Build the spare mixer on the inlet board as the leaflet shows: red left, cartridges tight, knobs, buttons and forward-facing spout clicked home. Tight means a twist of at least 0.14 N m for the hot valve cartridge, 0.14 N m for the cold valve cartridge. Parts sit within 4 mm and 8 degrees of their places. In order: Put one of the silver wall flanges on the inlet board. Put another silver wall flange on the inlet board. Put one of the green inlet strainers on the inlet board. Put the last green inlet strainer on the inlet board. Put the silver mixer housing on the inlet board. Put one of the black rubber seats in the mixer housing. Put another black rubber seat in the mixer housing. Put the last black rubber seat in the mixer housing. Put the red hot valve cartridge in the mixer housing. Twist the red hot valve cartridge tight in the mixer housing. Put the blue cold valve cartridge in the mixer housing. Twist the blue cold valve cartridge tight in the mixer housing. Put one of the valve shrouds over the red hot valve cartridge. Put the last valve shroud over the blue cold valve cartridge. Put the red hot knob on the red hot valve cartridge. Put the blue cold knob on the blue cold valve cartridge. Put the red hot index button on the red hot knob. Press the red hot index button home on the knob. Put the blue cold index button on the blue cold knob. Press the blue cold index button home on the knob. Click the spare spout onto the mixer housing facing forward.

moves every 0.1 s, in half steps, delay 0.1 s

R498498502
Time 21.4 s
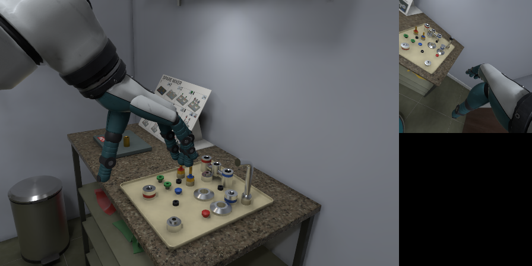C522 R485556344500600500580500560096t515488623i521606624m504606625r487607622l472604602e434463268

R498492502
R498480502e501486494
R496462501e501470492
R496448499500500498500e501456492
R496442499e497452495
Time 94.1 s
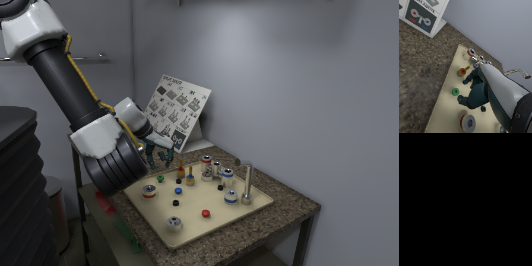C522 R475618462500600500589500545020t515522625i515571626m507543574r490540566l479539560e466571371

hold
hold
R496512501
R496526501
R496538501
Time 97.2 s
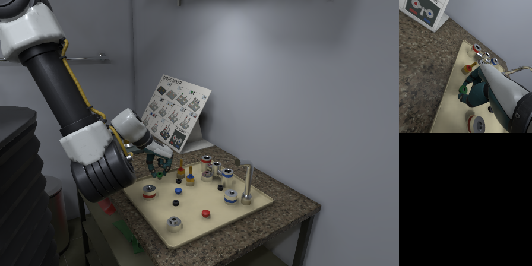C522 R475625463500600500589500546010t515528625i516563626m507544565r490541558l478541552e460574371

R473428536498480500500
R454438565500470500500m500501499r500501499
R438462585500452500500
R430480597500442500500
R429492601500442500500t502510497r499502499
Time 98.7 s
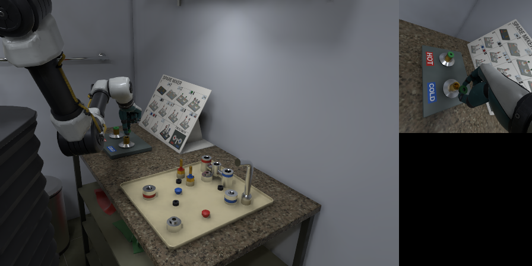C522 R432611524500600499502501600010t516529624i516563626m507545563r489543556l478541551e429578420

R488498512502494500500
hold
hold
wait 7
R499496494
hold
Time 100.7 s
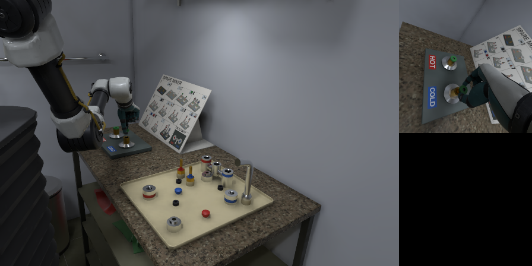C522 R430612526500600500498500600010t516529624i516563626m507545563r489543556l478541551e427577423

R498508498
R498508498
R498510498
R498508498
R498508498
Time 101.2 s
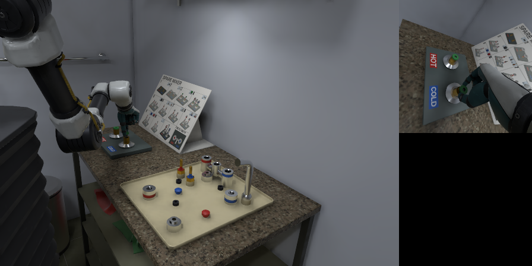C522 R430616526500600500498500600010t516529624i516563626m507545563r489543556l478541551e427578423

R498508498
R498510498
R498508498
R498506498
R498504498
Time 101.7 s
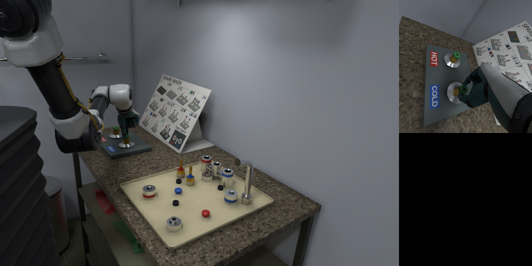C522 R430619526500600500498500600010t516529624i516563626m507545563r489543556l478541551e427578422

R499502496
R499494496
hold
R498496498
hold
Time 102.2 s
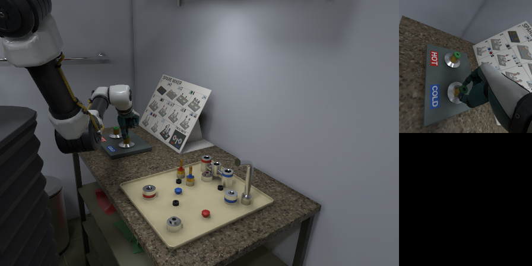C522 R430619526500600500498500600010t516529624i516563626m507545563r489543556l478541551e427578422

hold
hold
Rt501505499i501494498
Rt500499500i500499500
Rt500498500i500502500
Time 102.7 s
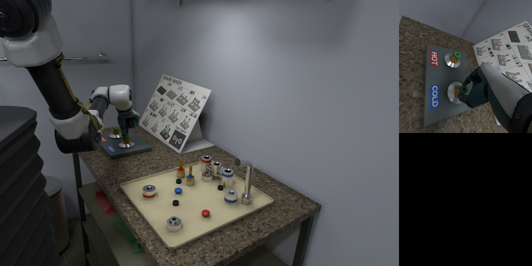C522 R430619526500600500498500600011t516529624i516564626m507545563r489543556l478541551e427578422

Rt500496500i500504500
Rt500493500i500509499m500500502r500499502l500499502
Rt499495500m500499506r501496503l500499504
Rt499498500i499504500r500499505l500499503
Ri499500500m499500506r500499503l501499505
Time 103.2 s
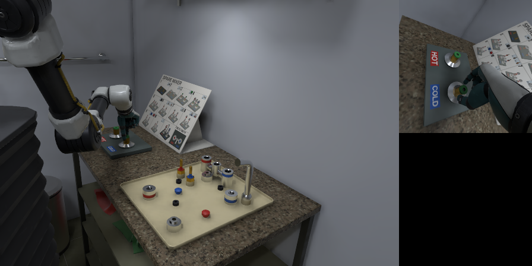C522 R430619526500600500498500600021t516522624i516572625m507544565r490541558l478541553e427578422

R498494498m499500506r500501505
R498490498i500499500l501499504
R498486498m500500502l500500502
R498480498i500499500m500500501r500500502l500500501
R506470499500502500500
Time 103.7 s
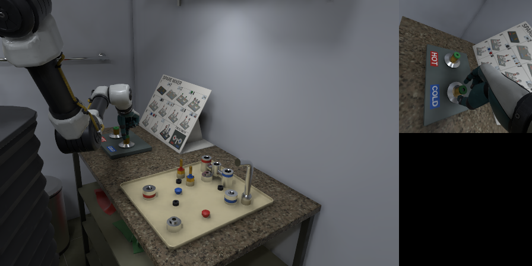C522 R430618526500600500498500600021t515522624i515572625m506544573r490541564l478539559e427578422

R520460500500506500500m500500501r500499501
R547462498500514500500r500499501
R578474497500524500500
R604486496500530500500
R616492496500532500500
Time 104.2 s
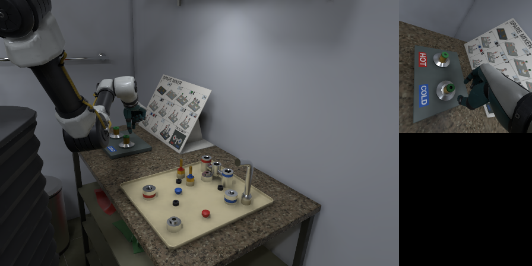C522 R439611526500600500508500600021t515522624i515572625m506543574r490540566l478539559e433576423

R610496497500528500500
R594496498500524500500
R574496497500520498500
R555494498500514498500
R533494498500508498500
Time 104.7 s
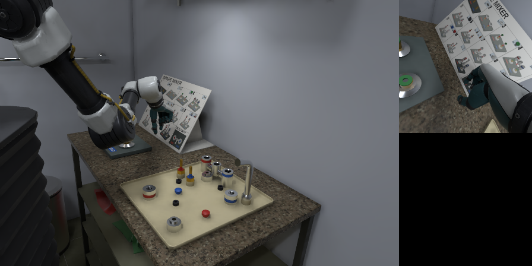C522 R466610525500600500531500595021t515522624i515572625m506543574r490540566l478539559e449572423

R514496498
hold
R498496498500500500500
hold
hold
B500500496
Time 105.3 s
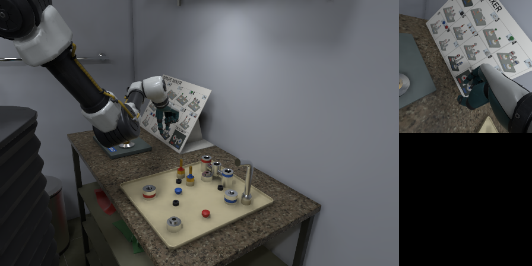C522 R471610525500600500535500594021t515522624i515572625m506543574r490540566l478539559e451571423

B500500485
B500500469
B500500453
B500500441
B500500433
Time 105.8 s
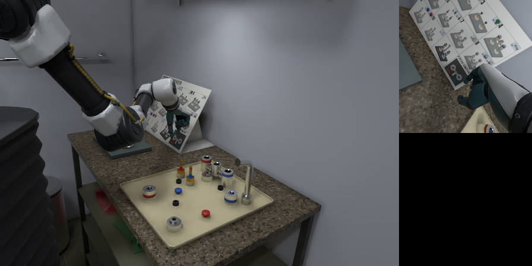C522 R488610512500600500546500589021t515522624i515572625m506543574r490540566l478539559e456571413

B500500428
R496496499 B500500429
B500500434
B500500444
B500500457
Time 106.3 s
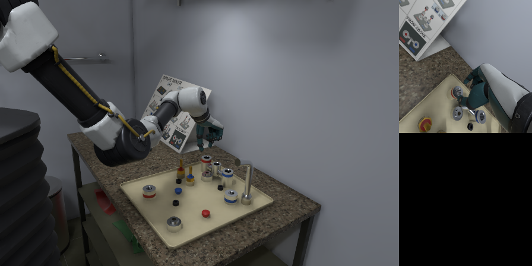C522 R516610484500600500565500576021t515522624i515572625m506543574r490540566l478539559e462571397

B500500474
hold
hold
hold
hold
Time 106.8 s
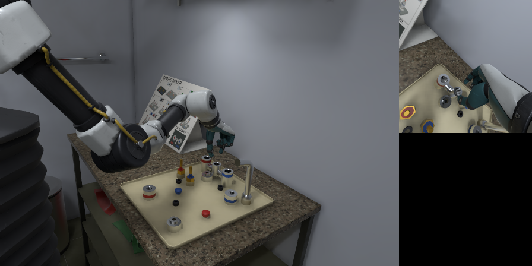C522 R522610475500600500569500572021t515522624i515572625m506543574r490540566l478539559e463571389

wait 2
Rt500498501i500502501m500500502
Rt500490502i501511502m499500514
Rt500478501i502522501m498515536
Rt500472498i504525498m498548546
Rt500476497i507521497m499559533
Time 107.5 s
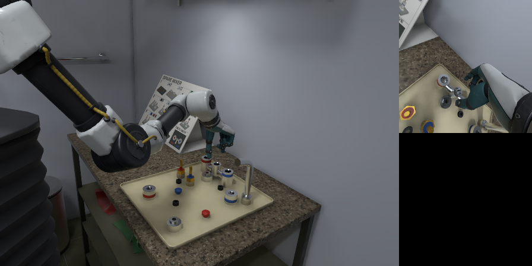C522 R522610475500600500569500572048t515506626i517590627m505550603r490540566l478539559e463571389

Rm502541512
Ri504505499m503521501
hold
Rt500502501i501498501m500498500
R500508498t500512501i500488501m500489499
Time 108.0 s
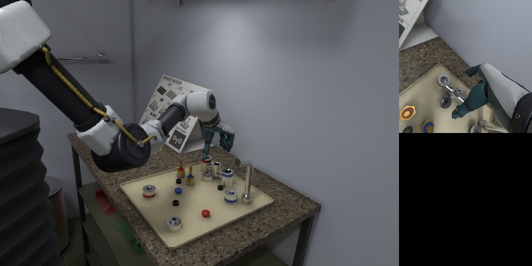C522 R522610475500600500569500572096t515488623i524606624m507605626r490540566l478539559e463571389

R503522494m500489500
R503538494t500513501i500489500m500488500
R500544498i500489500m500488500
R498540500t500506499i500488500m500488500
R498526500t500509500i500489500m500488500
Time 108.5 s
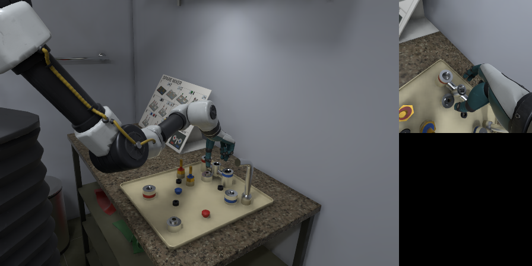C522 R523619474500600500569501572068t515504625i523587626m506586625r490540566l478539559e462571390

R498514498t500510500i500491500m500495500
R498506498t500510500i500495500m500495500
Rt500499500i500499500m500498500
R498498500t501507499i500494499m500493499r500500499l501500499
Rt500504500i500496500m500497500r500500501l501500500
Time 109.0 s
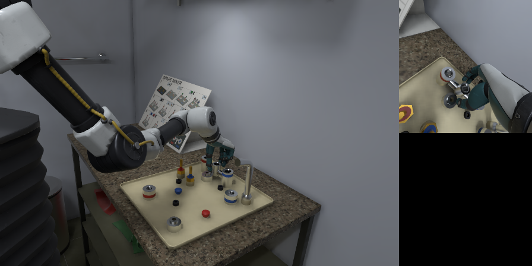C522 R523622474500600500569500572048t515513625i523577626m506576625r490540566l478539559e461572390

Rt500505500i500495500m500495500
R496496499t500504500i500496500m500496500r500500501
Rt500505500i500495500m500495500
Rt500505500i500495500m500496500
Rt500505500i500495500m500496500
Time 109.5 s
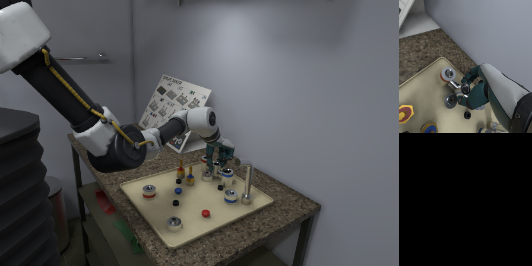C522 R523622474500600500569500572032t515522625i523568625m506568625r490540567l479539559e461572390

Rt500505500i500499500m500501500
Rt500505500i500501500m500501500
Rt500505499i500496499m500497499r500500499
Rt501515495i499490497m500491497r500500497l500500498
Rt502524491i498484495m499486495
Rt503527490i498484495m499486494r500500497l500500497
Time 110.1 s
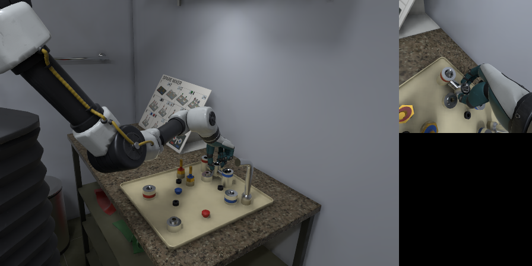C522 R523623474500600500569500572024t515527624i524565625m506566625r490540564l479539557e461572390

Rr500500497
Rm500487495r500500497l501501498
Rr500500497l501501498
Rr500500497l500501498
hold
Rr500501497l500500498
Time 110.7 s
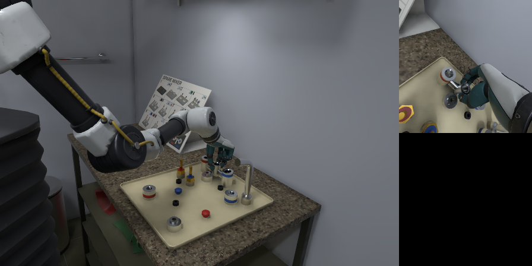C522 R523623474500600500569500572023t515528624i525565625m506566625r490540560l479540554e460572390

R498488498
R498480498l500501498
R498458500502502500500
R498436502502506498500r499501499
R484418509500512498500
